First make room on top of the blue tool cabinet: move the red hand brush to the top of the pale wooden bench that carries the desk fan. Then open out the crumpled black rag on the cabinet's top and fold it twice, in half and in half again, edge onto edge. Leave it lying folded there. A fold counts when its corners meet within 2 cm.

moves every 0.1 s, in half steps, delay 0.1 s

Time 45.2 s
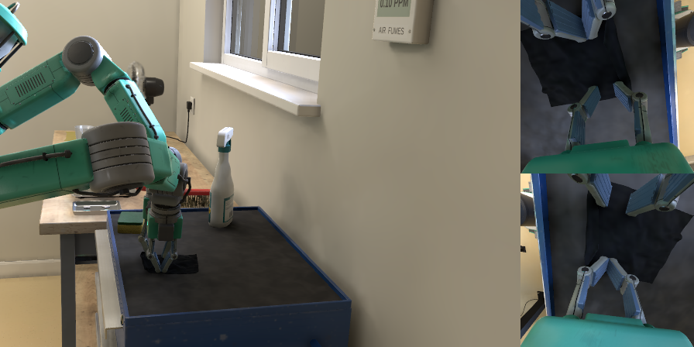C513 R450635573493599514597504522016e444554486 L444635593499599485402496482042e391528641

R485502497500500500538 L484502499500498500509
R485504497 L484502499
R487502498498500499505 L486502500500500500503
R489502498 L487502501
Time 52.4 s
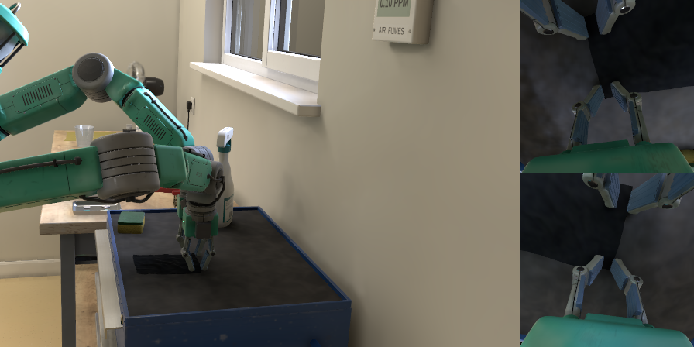C513 R471635577497599513597500525015e445559492 L465635598503599487403500475015e397538638

R497504501
R499506502 L499506502500500500500
hold
hold
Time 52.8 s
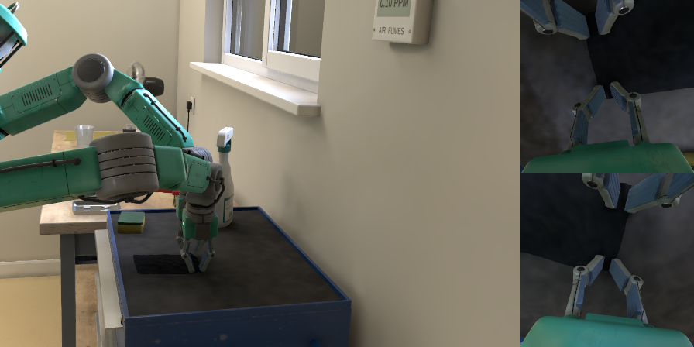C513 R471636577497599513597499524003e445559492 L465636598503599487403500475003e397539638

hold
hold
hold
hold
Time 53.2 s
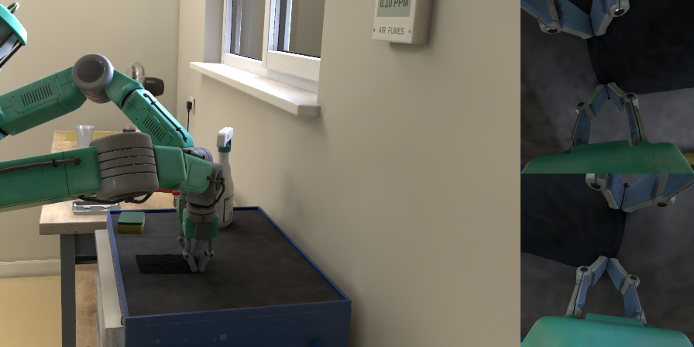C513 R471636577497599513597500524002e445559492 L465635598503599487403500475003e398539638

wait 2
Le506514509
L496506499e509526526
Le510536538
Le509540543
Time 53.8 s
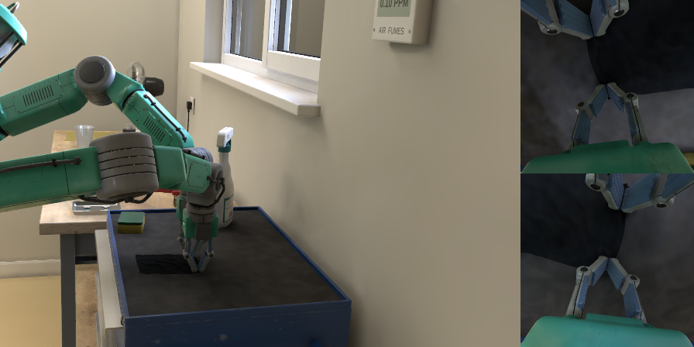C513 R471636577497599513597500524002e445559492 L465635598503599487403500475003e398542642

Le511544541
R496504499 Le508546537
R494500498 L494502501
R491494499499498497500 L490496500499500497500
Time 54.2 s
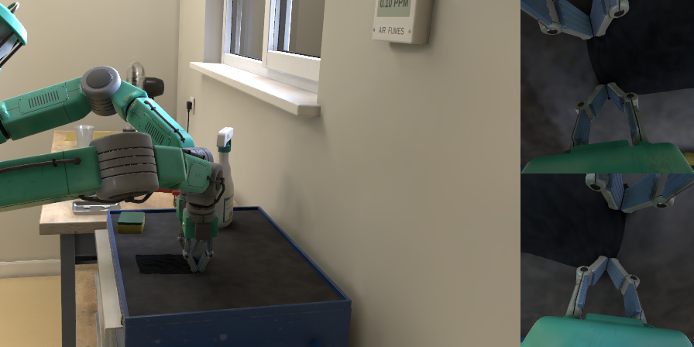C513 R471636577497599513597500524002e445559492 L465635598503599487403500475003e399548650

R482484498502498494500 L482486498502500494500e493488510
R476472496503500492500 L473474496503500492500
R470464494502500489500 L469462496502500489500
R465460495503500488500 L465460495503500488500
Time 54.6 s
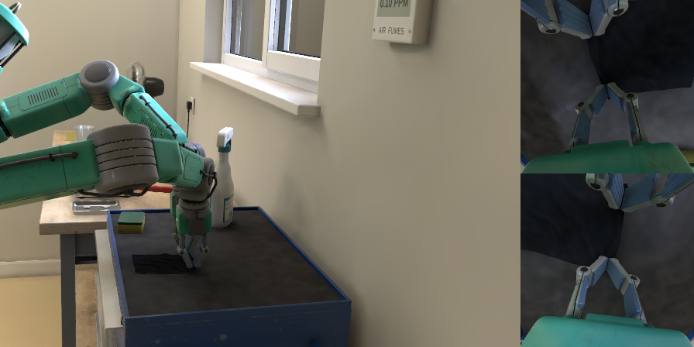C513 R466631576503599515597494525002e443553489 L461631597509599488403506475003e395541652

R463460494503500488500e490470483 L463460494503498488500
R461462493503500488500e490472483 L461462493503498488500
R458470493503498488500e489472488 L458470493503500488500
R458476493503498488500e490474490 L457478492503500488500
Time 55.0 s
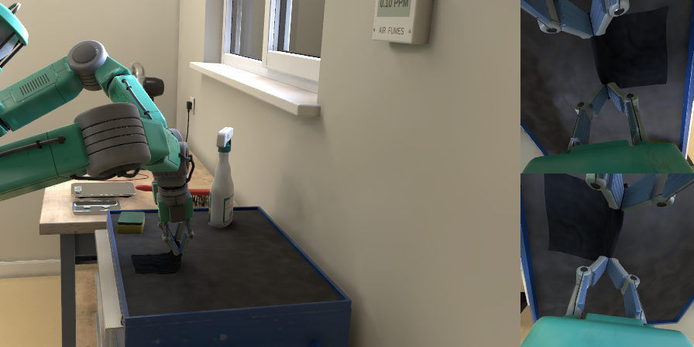C513 R458624574512598518595484525002e441545484 L453624595519598491404516475003e388529652

R457488492502500489500e490478493 L455488491503500488500
R455500491502500489500e492482497 L455498491502500489500
R455512491502498489500e494488501 L456510494502500489500
R458520493503500488500e497496508 L458520493503500488500
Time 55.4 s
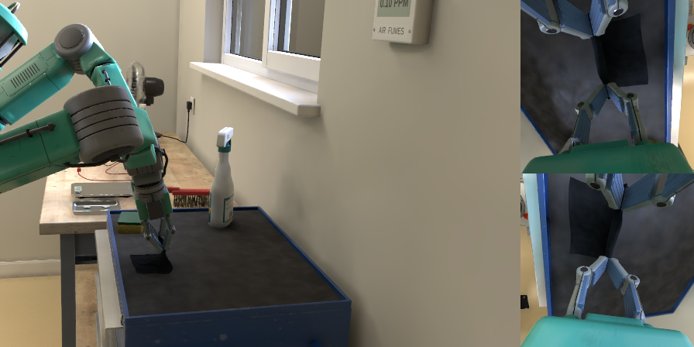C513 R449624572520596520593475525002e438540483 L443624594527596493406525475003e382520647

R460528495503500488500 L461530493503498488500
R467532495503500488500 L467534495503498488500
R476534496502500489500 L475534495504500491500e496486427
R481532496501498491500 L481530496503500492500e499492431
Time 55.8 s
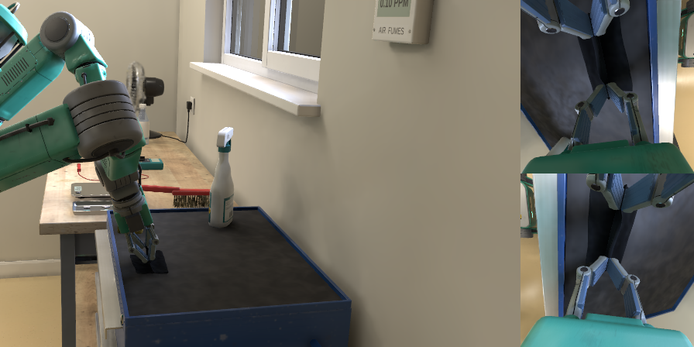C513 R442631571529593522591466524002e438540486 L436631592536593496409534476003e379514632

R488522499502498494500 L487522498502500494500e501500452
R493512500502500494500 L493512500502500494500e506504477
R494506501 L494506501e508506496
hold
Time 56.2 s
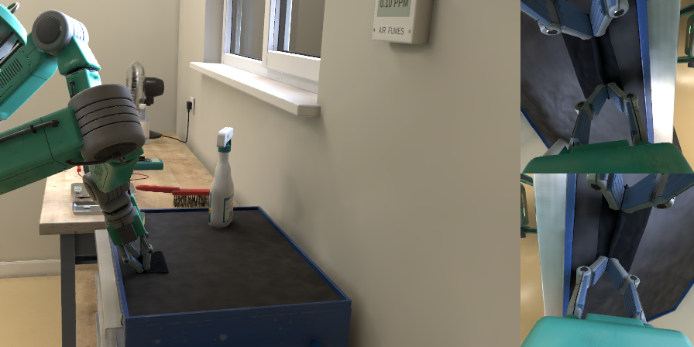C513 R441635571533592523589462525002e439541488 L435635592539592497410537476003e379513624

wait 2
R497498501500500500517 L496498502500500500517
R497496501 L496496502
R497496501
hold
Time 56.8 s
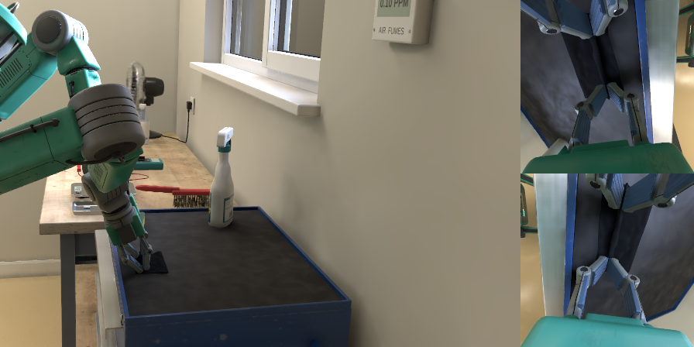C513 R440635571532592523589462525004e439541488 L435634592539592497410537476018e379513625

hold
R497498501 L497500501
R496492499 L496494499
R493486500 L493486500
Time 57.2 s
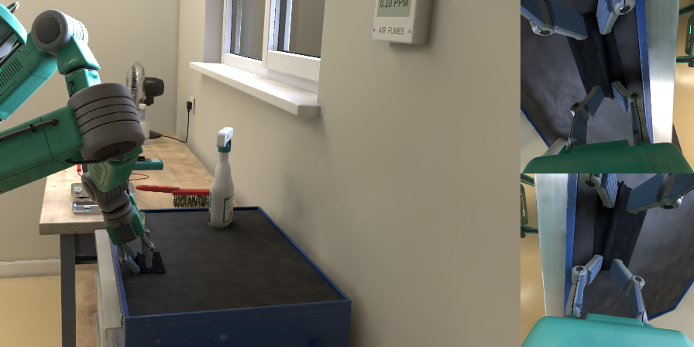C513 R440634571533592523589462525018e438541488 L434634592539592497410537476018e379513625

R493474500498500503500 L493472500498500503497
R496464499497500508491 L494462501497498508491
R509458501495500518500e497498479 L508460506495498518500
R524460504491500530487e506514477 L522462510492500529487
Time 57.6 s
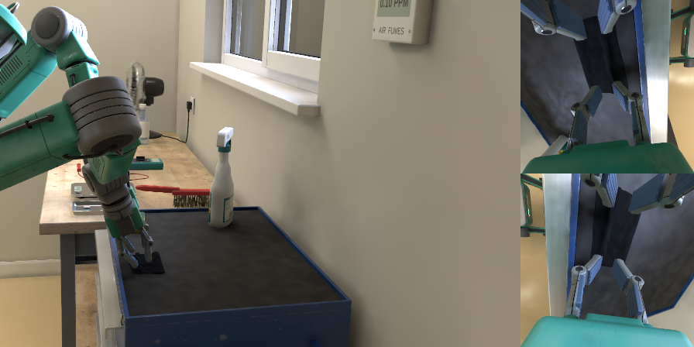C513 R440629570528593522591467525019e437538485 L434628592535594496409533475020e378513637

R538468509490500536500e513528487 L534468518490500536500
R539474510490500536493e519538501 L535476519488502538480
R529482508492500529500 L527484514490502529500
R515488503495500518500 L514488507495500518500
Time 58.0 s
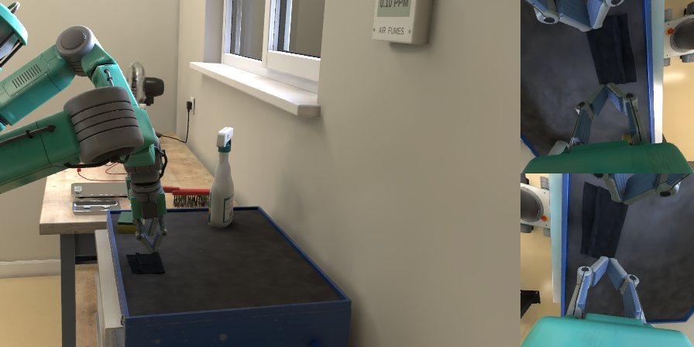C513 R448622572503599515596493526000e440544483 L441622595509599489404506474000e386528656

R503492499497500508500 L504492501
L498494499499500502500
R498498499500500500500
L499498502
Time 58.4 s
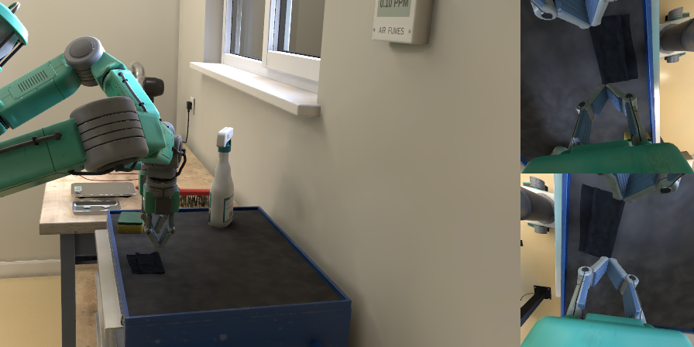C513 R449621572497599513596500527000e440545484 L443621596503599487404499474000e387530657

hold
hold
R496496499
hold
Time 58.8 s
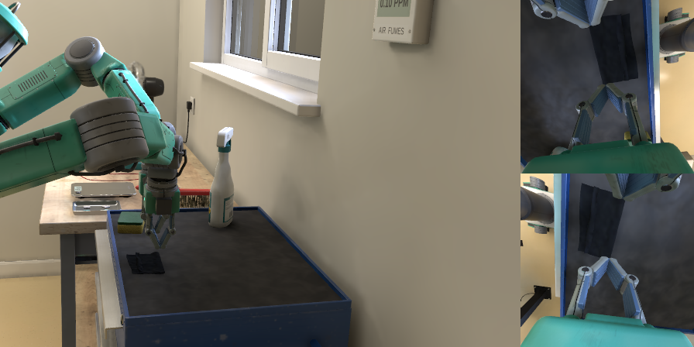C513 R450621572497599513596500527000e440545484 L443621596503599487404500474000e387530657

L497498498
hold
L498496499
hold
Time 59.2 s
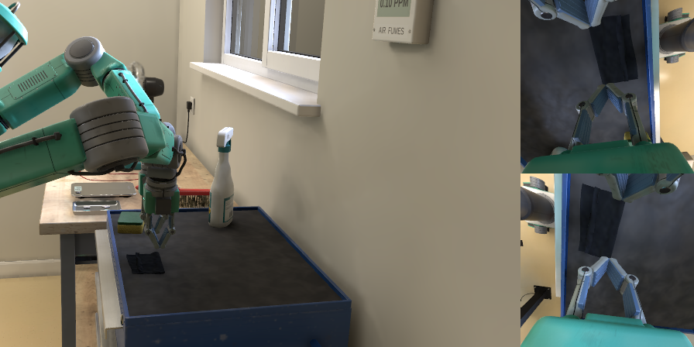C513 R449621572497599513596500527000e440545484 L443621595503599487404500474000e387530657

hold
R497506501502502501500 L497508498500502500500
R497518501501502503500 L496518495499504502500
R497532501499504504500 L498532492498506503500
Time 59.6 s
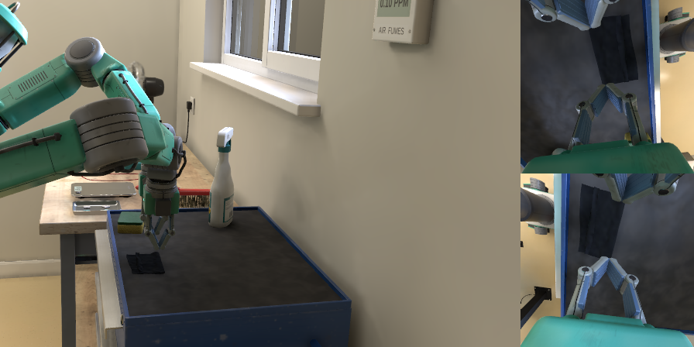C513 R449623572496599513597501526000e441546484 L443623595502599487403499475000e388531656

R496542502499504504500 L498542492498508503500
R494544501499504504500 L496546492498508503500
R494540501502504504500 L496540492
R497530501e509528501 L496528495499502502500
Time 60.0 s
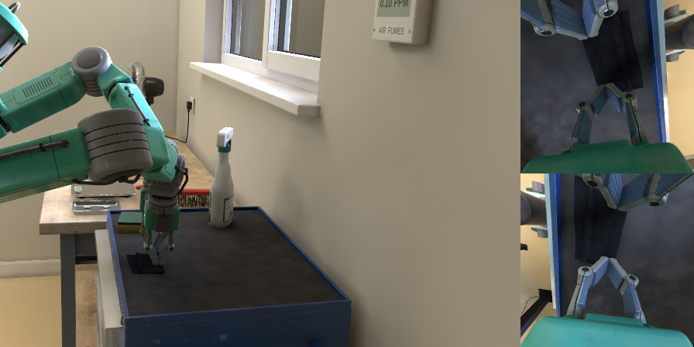C513 R449633573493599513597504523000e443551486 L443633593499599485402496480000e392537655

R497516501500500500510 L497516498500502500510
R496506499500500500507 L496506499500500500507
R494502498500500500513 L494502501500500500513
R491502499 L493502500
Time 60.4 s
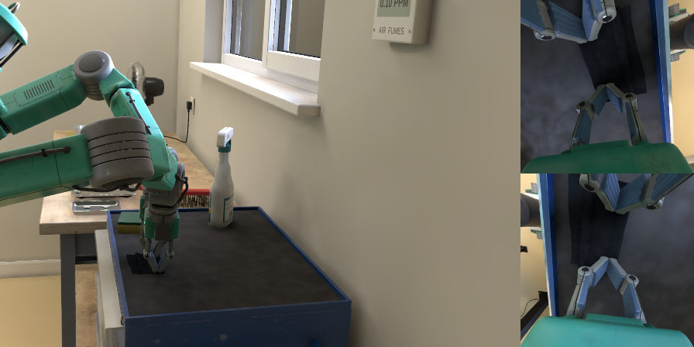C513 R448635572492599514597504522008e443552486 L442635593499599485402496481008e393538654

R489502498500500500516 L488502499500500500517
R485502497 L486502500
R483500496498500499531 L484502499500500500516
R485502497 L484502499
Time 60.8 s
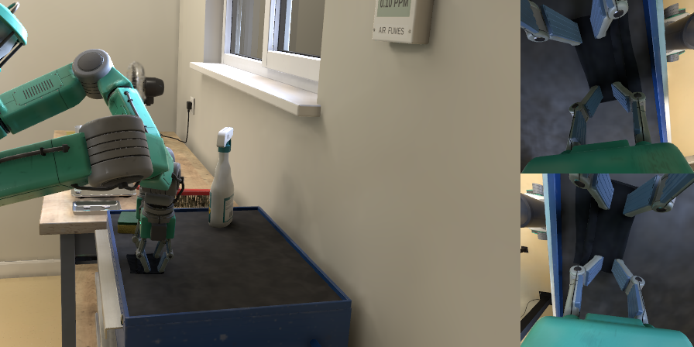C513 R446635572493599514597504522034e443551486 L440635592499599485402496481033e392537654

R487502498500500500505 L484502499500500500506
R488502497 L487502498e501508506
R489500498 L488500499
R492496497 L492496502
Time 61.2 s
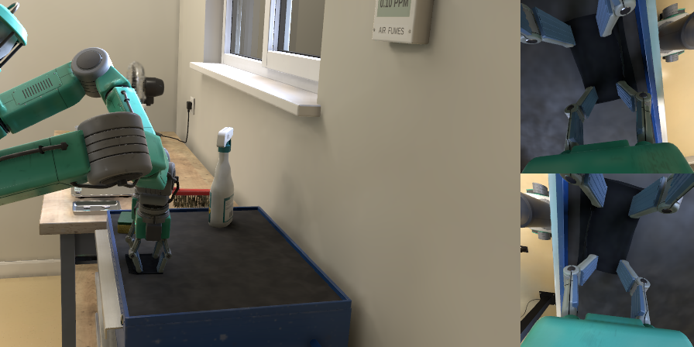C513 R444636572493599514597504522038e443551485 L438635592499599485402496481039e392537655

R494488498 L494488501
R496474499500504500500 L495472504500498500500
R497462501500510500497 L494456508500496500500
R497460501497522501500e494482498 L491446520502492501500
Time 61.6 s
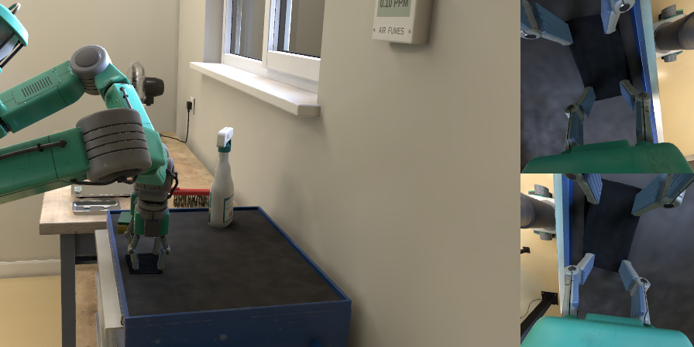C513 R444631571493599514598504519043e441548484 L437630593499599485402496479043e389533656

R497466498496536502493e493480503 L486442534504486501500
R498474499493552503500e490474508 L483442549504480501500
R497482498492564502491e487472515 L480444557506478502500
R498486499492568502500e486470517 L479444563508476503500
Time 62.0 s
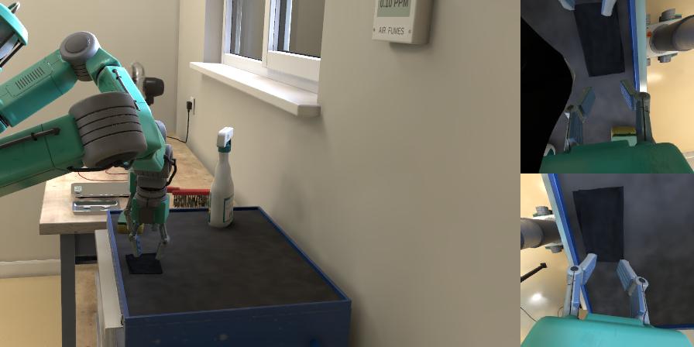C513 R444626571496599511598506481030e439542486 L434618602500599489406496466043e380525662

R498488499492570502495e486470520 L478444565508474503503
R498488496492572502500e485472521 L480444564509474501500
R498488496492570502495e485474521 L480444564509474501500
R498488496494570501500e484474523 L479446563506474502500
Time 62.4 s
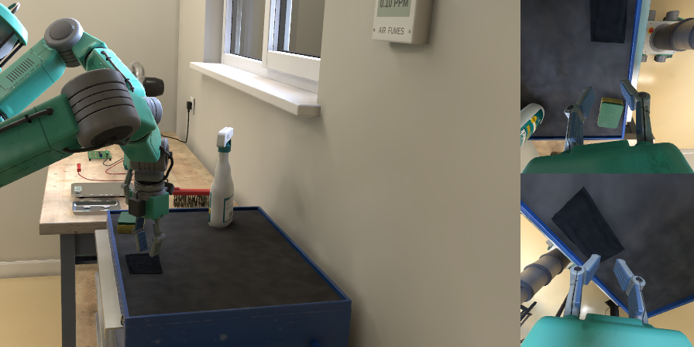C513 R444624570500600506574504433019e435534490 L430606617501600494415498448046e368517668

R498488496494570501497e483474525 L480446561506476502500
R498490496493562503500e486480524 L480452554508478503500
R499490497494552501500e488486521 L484458545508480503500
R499492497496538499500 L489470531504486501500
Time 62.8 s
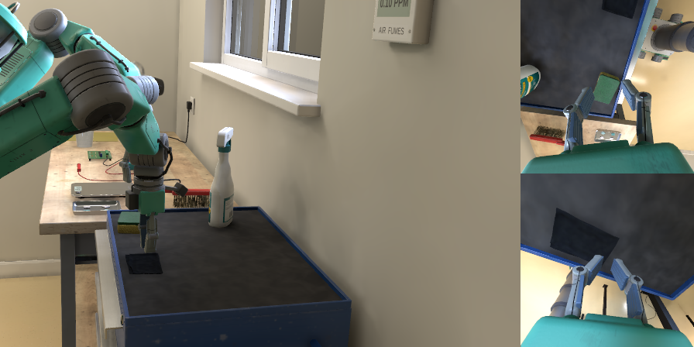C513 R444622570501600501536501407016e431529494 L426596629500600499425500434046e358513672

R498494496497524501500 L493480517503492499500
L495490507
L500494500502500501500
R501498496500500500500
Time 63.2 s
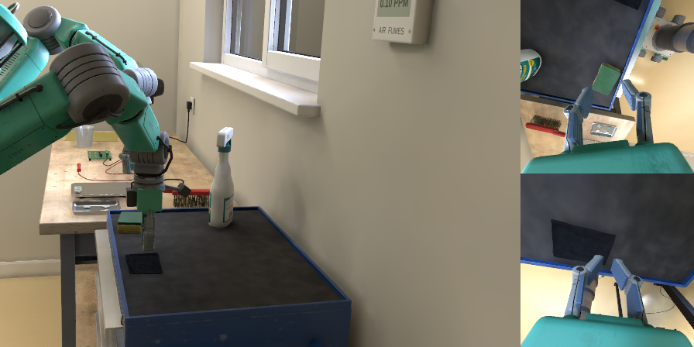C513 R444621570500600500525500403016e430527495 L426594632500600500428500431046e356512673

L498498496
hold
hold
L498496496
R498496496 L499496494
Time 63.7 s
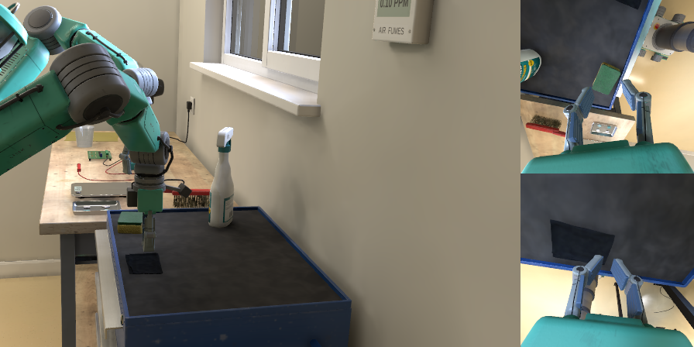C513 R444621570500600500525500403016e430528495 L426594632500600500427500431046e356512673

hold
hold
R498498496
hold
R498502496
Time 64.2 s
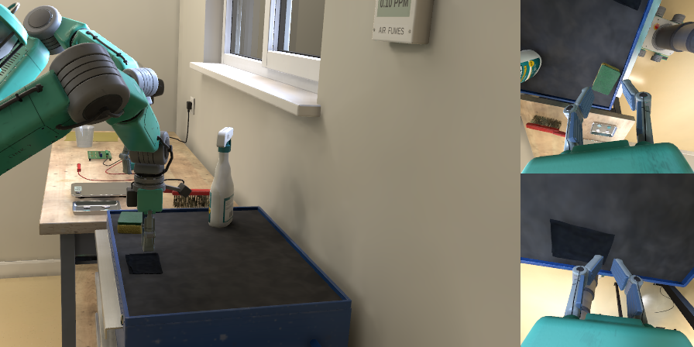C513 R444621569500600500525500403016e430527495 L426594632500600500427500431046e356512672

R497510498
R494524498500498500500
R494536498
R494542498502498501500e518526510
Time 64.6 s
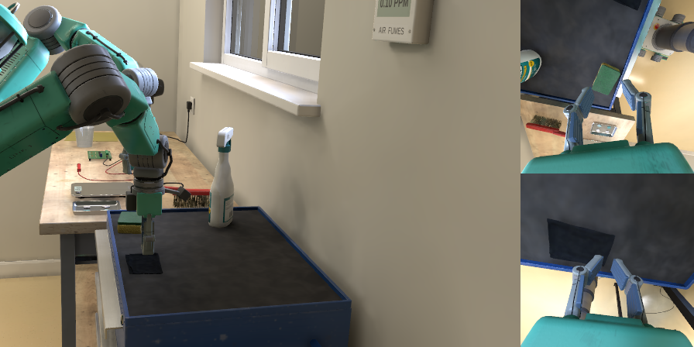C513 R443625569500600500526500403016e431529497 L426594632500600500427500431046e356512673

R495542497e518528510
R497536498e512522511
R497526498
R497514498
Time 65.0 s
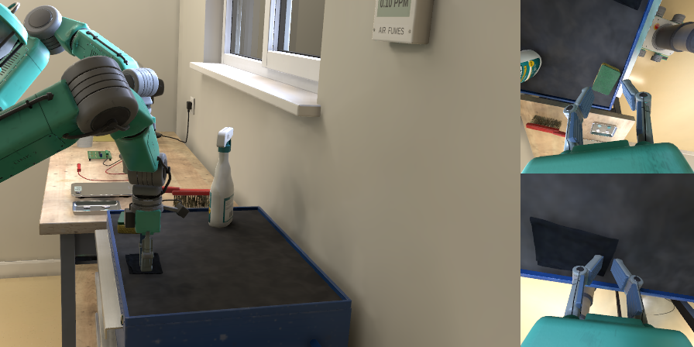C513 R443635569500600500527500404016e434533499 L426594632500600500427500431046e356512672

R498506496
R499506497500500500492
R499506497500500500492 L499498497
R499506494500500500491
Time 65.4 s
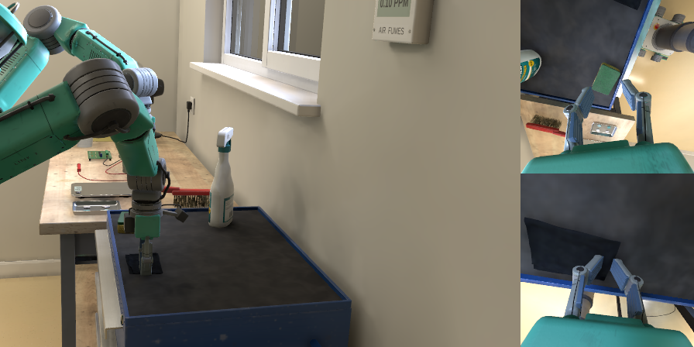C513 R443636570500600501527501404016e434534499 L426594632500600500427500431046e356512673

hold
hold
hold
hold
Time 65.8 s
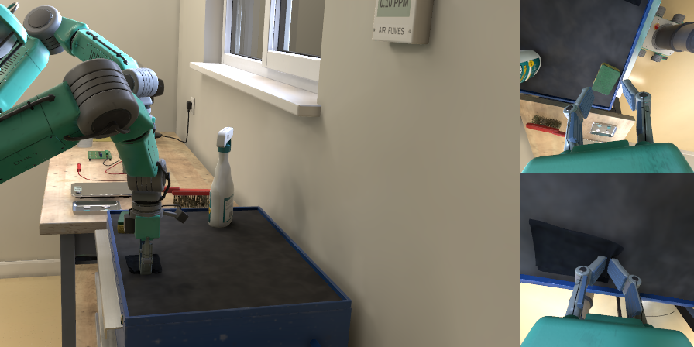C513 R443636569500600501527501404006e434534499 L426594632500600500427500431046e356512672

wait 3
R497498501497500501500
R497492505496500499500
R494480513492500497500
R491468520491500496495
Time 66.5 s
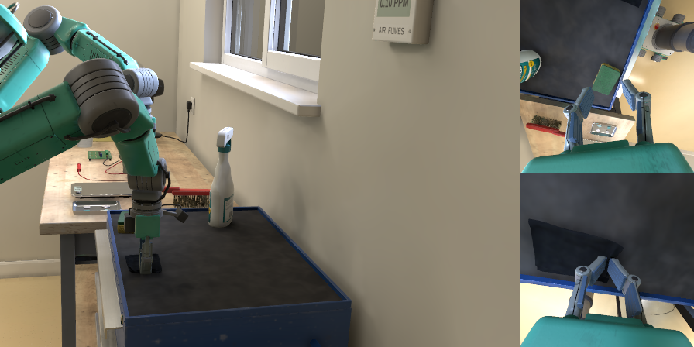C513 R442635570500600498527498404006e433532502 L426594632500600500427500431046e356512672

R489462527486500495500
R490460532483500496500e483496549
R488466538483500496500e484502555
R487476540485500494500
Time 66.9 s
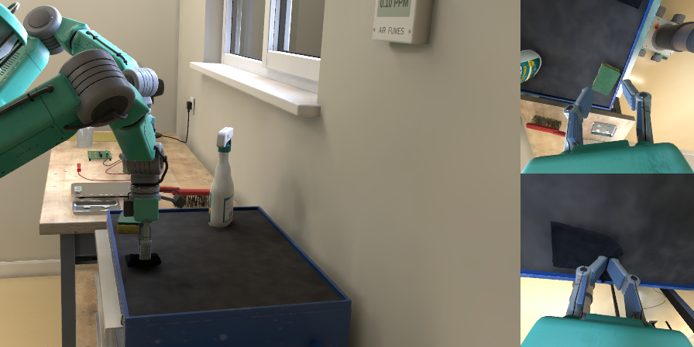C513 R441627577503599487526487404003e428530513 L426594632500600500427500431046e356512672

R485488540485500494500
R485500540486500495500
R487514537486500495500
R489526534486500495500
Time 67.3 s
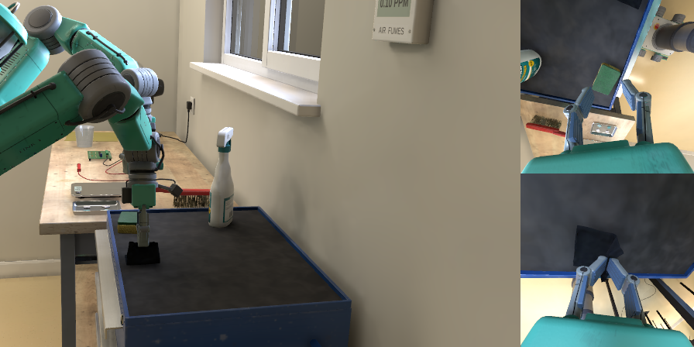C513 R438626587507597476526475407003e423533528 L426594632500600500427500431046e356512672

R492530526486500495500e489542558
R492530519488500497500e492542548
R493522510491498496500e493532534
R496512502494498498500e496520524
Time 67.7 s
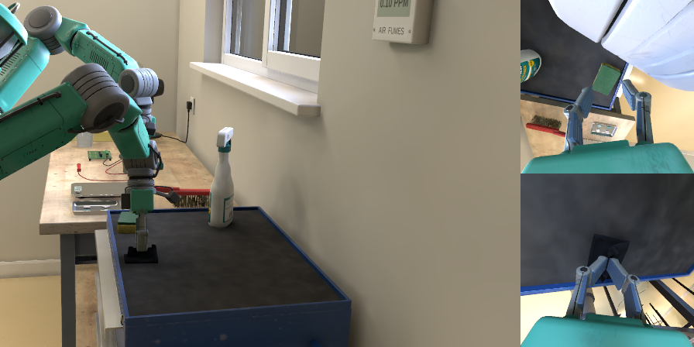C513 R436633593509594466525465410003e421540538 L426594632500600500427500431046e356512672

R498504499498500499500e498512513
hold
hold
R499496497500500500500
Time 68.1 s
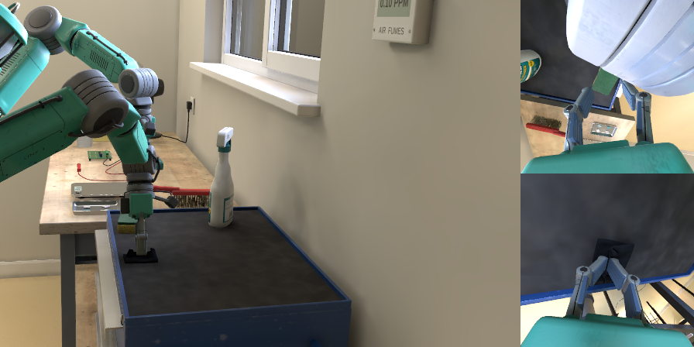C513 R436635593510593464525463411003e421541539 L426594632500600500427500431046e356512672

hold
R498498496
R497498498
R496496499503500499500
R496496502504500501500
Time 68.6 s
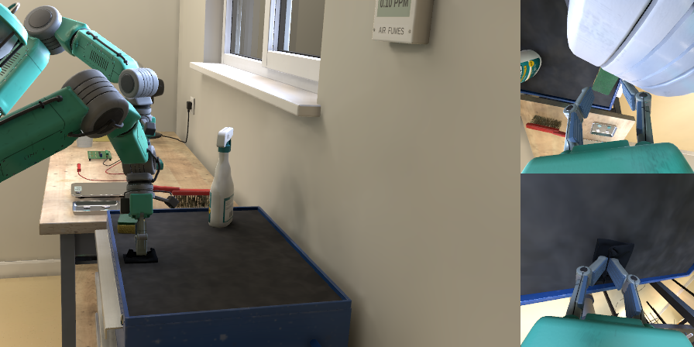C513 R436635593510593465525463410003e421541539 L426594632500600500427500431046e356512672

R496496502504502501520
R496496502503502502500
R497494501502500501500
R497494498
